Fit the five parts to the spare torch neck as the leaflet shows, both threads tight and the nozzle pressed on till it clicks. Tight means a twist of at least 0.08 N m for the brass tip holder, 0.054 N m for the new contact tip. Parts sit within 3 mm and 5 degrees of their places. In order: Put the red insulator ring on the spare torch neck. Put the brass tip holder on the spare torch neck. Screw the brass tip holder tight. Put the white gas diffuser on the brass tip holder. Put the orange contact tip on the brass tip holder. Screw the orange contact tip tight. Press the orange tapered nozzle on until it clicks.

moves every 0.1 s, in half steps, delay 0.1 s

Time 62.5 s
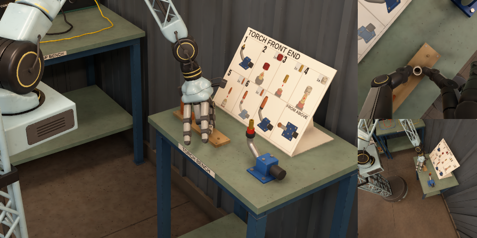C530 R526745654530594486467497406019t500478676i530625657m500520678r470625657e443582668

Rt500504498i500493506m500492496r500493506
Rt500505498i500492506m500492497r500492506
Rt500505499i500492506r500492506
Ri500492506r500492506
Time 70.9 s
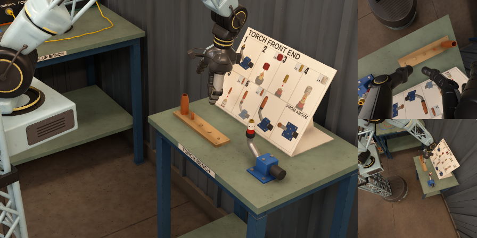C530 R526716657486599504482494598020t500477676i530625656m500521678r470624657e479566593

R470520540503394495500e523524506
R470520540503392495500e524526508
R470522540506392497500e521526506
R472526535506392497500e525530504
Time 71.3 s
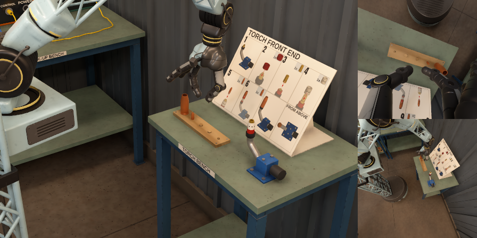C530 R520720665490599496417494556020t500477676i530625656m500521678r470624657e484571594

R473530533506392499500
R475534533506392501500
R479538530506392501500
R483540521506396501500
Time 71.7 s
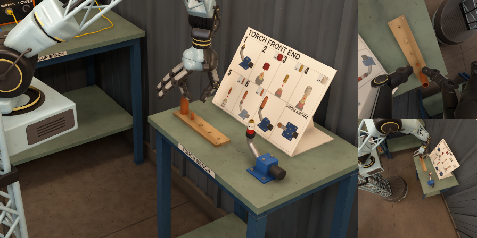C530 R515727672494600494402493480020t500477676i530625656m500521678r470624657e490578595

R486544515505402503500
R490540510505422503500e538556483
R497532505502448502500e533550478
R498520500502472502500e520530486
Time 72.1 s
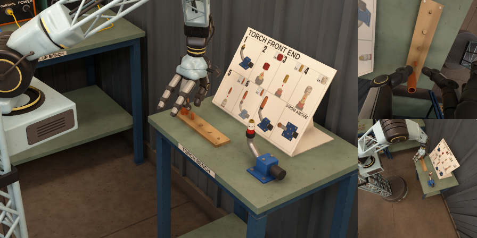C530 R512735675496600494434493425020t500477676i530625656m500521678r470624657e498589593

R498510500e508512497
R500506500
hold
hold
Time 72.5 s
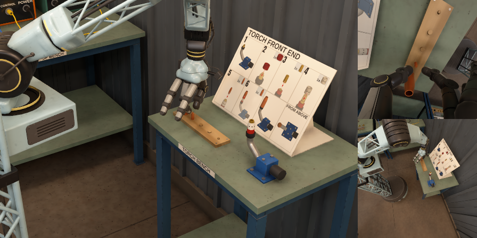C530 R512738675496600495441493420020t500477676i530625656m500521678r470624657e501593591

hold
hold
R500500500
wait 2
R500506500
R500514502
R500522502
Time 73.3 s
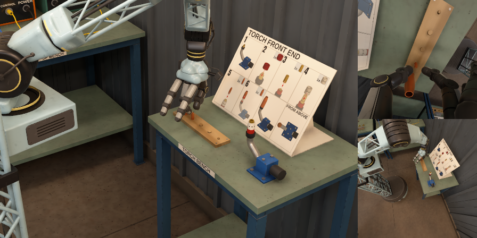C530 R512738675496600495440493420020t500477676i530625656m500521678r470624657e501593591

R500526502
R498526502
R500522502t500501500m500499500
R500516500t500504500m500496500
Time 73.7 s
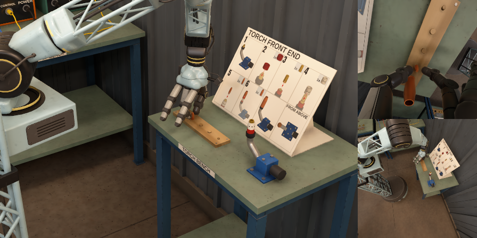C530 R512744675495600495440493420020t500477676i530625656m500521678r470624657e502597593

R500510500
Rt500504500m500496500
Rt500504500m500496500
Rt500504500m500496500
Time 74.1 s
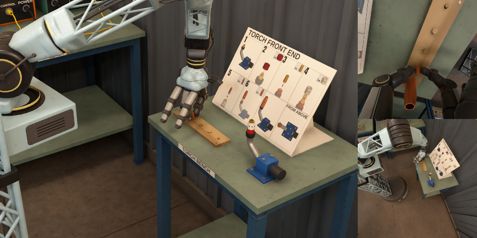C530 R513745676496600495440494420012t500481675i530625656m500517678r470624657e503598594

Rt500504500m500496500
Rt500504500m500496500
Rt500501500m500497499
Rt500505498i500496504m500489495r500498502
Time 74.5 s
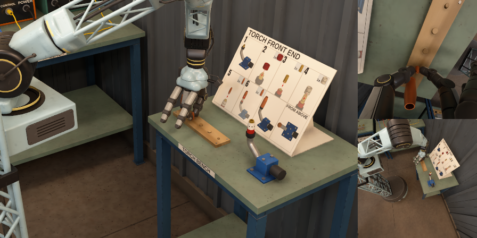C530 R512745676496600495440494420007t500483676i530625656m500514678r470624657e503598594

Rt500510495i500493506m500482491r500495504
Rt500512495i500493506m500481491r500492506
Rt500512495i500492506r500492506
R500500498i500492506r500492506
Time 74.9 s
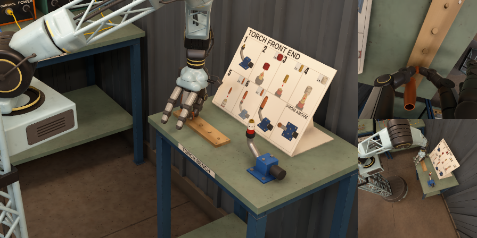C530 R512745676496600495440494420005t500484675i530618662m500512677r470618661e503598594

R500492498i500492506r500492505
R501478496i500492505r500492505
R508454488500504500500i500492505r500493505
R516436477500506500500i500492505r500495504
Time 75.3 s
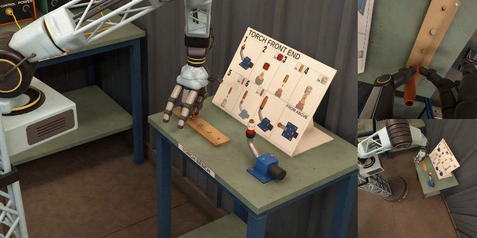C530 R513742675496600495440493420004t500484675i530608669m500512677r470609668e502596593

R531428458500508500500i500492505r500494504e482460444
R543430442500510500500i500493504r500492504e480462430
R552436428500512500500r500492504e479466427
R556442423500512502500r500493504
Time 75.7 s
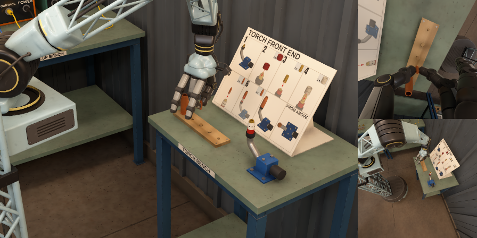C530 R520728666496600496435494424004t500484675i530600675m500512677r470601673e498588583

R559448421500510502500
R561454420498510500500
R561456418498512500500i500498500r500498501
R561458418500512500500
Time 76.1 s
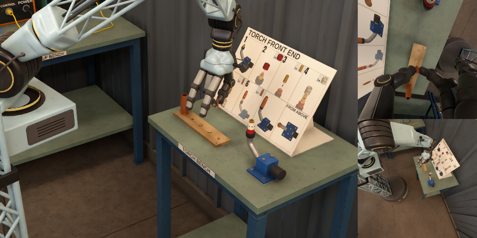C530 R533717649495600496429494430004t500484675i530598675m500512677r470596676e493582568

R562464416500512500500i500498501
R562466416500512500500e486498446
R560472423500510500500e491504449
R554478428500508500500
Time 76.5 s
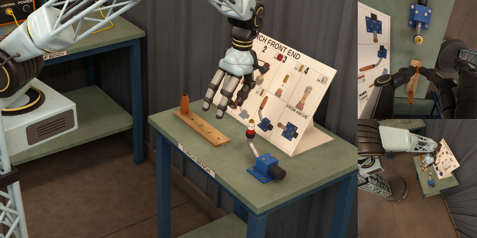C530 R546709632495600497423494436004t500484675i530596676m500512677r470595676e490579557

R544490439500508500500
R534500453498506500500
R521508472498504498500
R508512488
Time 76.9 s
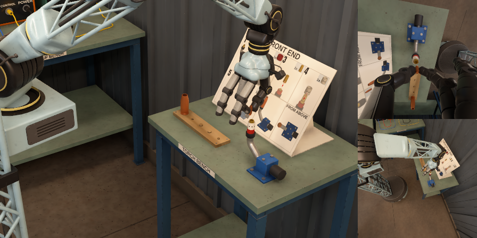C530 R555707620494600497420493440004t500484675i530596676m500512677r470595676e489581549

R502512500
R500508502
R500504500
hold
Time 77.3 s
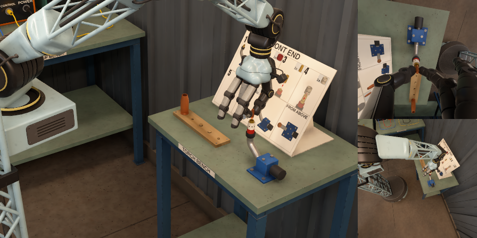C530 R555710620495600496420494440004t500484675i530596676m500512677r470595676e490582549

hold
hold
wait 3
R500502500502500500500
hold
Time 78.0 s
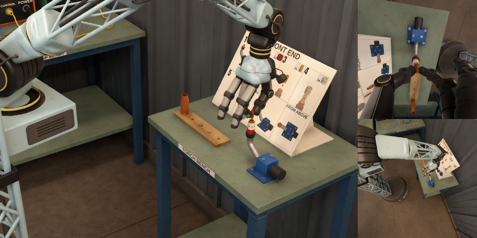C530 R555710620495600496420494440004t500484675i530596676m500512677r470595676e489582549

R500502500502500498500
R500502502504500497500
R498502502
R500504500
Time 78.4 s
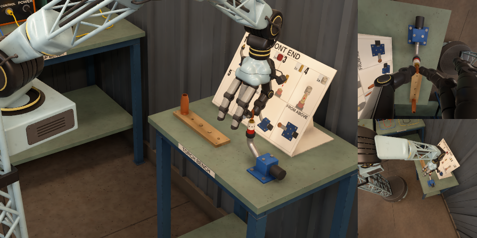C530 R555710620496600499420496440004t500484675i530596676m500512677r470595676e489582548

R500504500
R500504500
hold
R500502500
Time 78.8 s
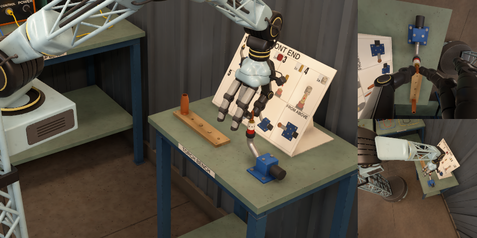C530 R555711620496600499420496440004t500484675i530596676m500512677r470595676e489582548

R500504500
hold
hold
R500502498501512496500t500513494i500499500m500479490
R499504496503530491500m500478490
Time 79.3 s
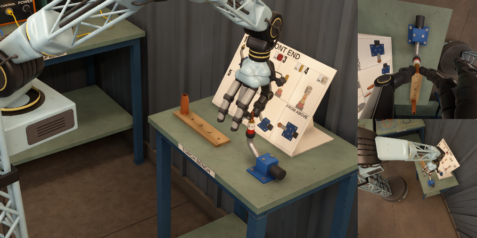C530 R555711620496600499420496440004t500485675i530596676m500512677r470595676e490582548

R499502496501556494500t500514494
R500502498500580498500m500477489
R500502498500592500500e490474536
R500502498500596498500
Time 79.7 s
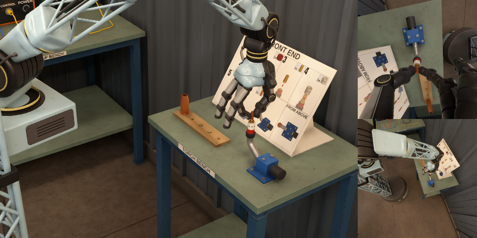C530 R555712620500600500404500473004t500485675i530595676m500512677r470595676e487577552

R500502498500598500500
R500502498500600500500
R500502498500600500500
R500502498500600500500
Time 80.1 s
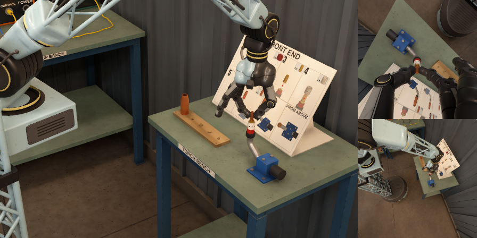C530 R555712620500600500409500542004t500484675i530595676m500512677r470595676e484572561

R500502498500602500500e489482543
R500502498500604500500
R500502498500602500500
R500500498498602500500
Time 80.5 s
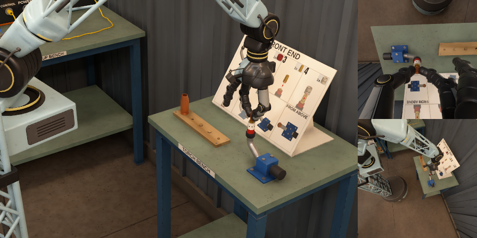C530 R555712620500600501461499592004t500485675i530595676m500512677r470595676e482567570

R500502498498604500500
R500502500500604500500
R498500500500602500500
R498500500500602500500
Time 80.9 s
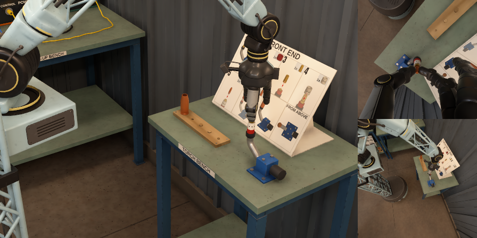C530 R556712620500600501534499594004t500485675i530595676m500512677r470595676e479564580

R500502500500602500500e489494543
R500500500500602500500m500478490
R500500500500600500500
R498500500498600500500
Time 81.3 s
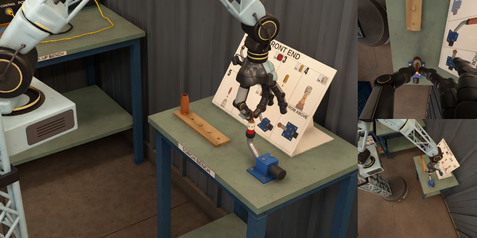C530 R556712619500600501589500546004t500485675i530595676m500512677r470595676e477563590

R500500500500602500500
R500500500500602500500
R500500500500600500500
R500500502500600500500
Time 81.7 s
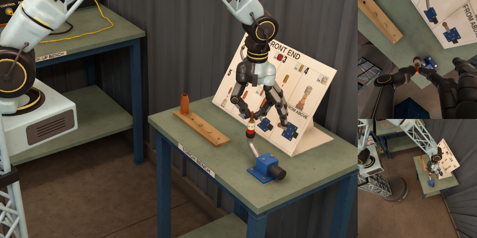C530 R555712619500600501597500474004t500484675i530595676m500512677r470595676e474562600

R500500502500602500500e493502542
R500500502500602500500t500514494m500479490
R500500502500600500500
R500500502500600500500
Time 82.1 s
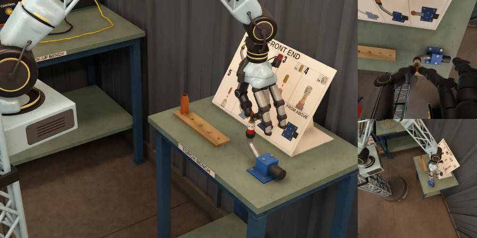C530 R555712619500600501553500415004t500484675i530595676m500512677r470595676e472562609

R500500502500602500500
R500500502500602500500
R500500502500600500500
R502500502500600500500
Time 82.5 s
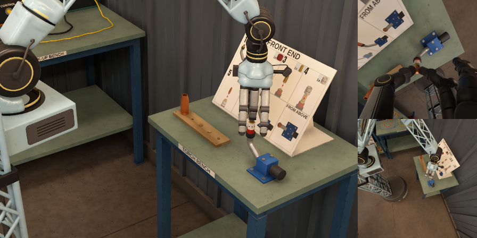C530 R555712619500600500482500402004t500484675i530595676m500512677r470595676e470564619

R502500500500602500500
R500500500500602500500e491518544
R500500500500600500500
R500500500500586500500
